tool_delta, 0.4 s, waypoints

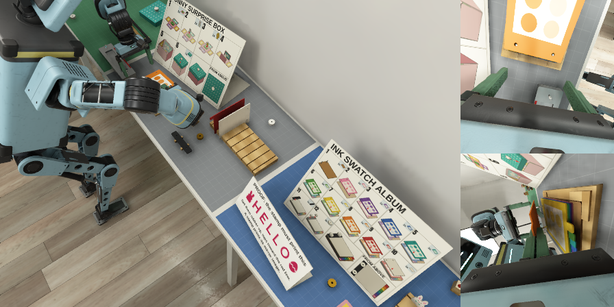R -259 1097 1004, -58 21 78, 12 98 -16, 1. L -380 1104 1123, 16 97 -20, -79 0 -61, 110. Base. Camera 1168, 0 84 54, 100 0 0

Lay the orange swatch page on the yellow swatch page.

R500508502500500500499 L500500500
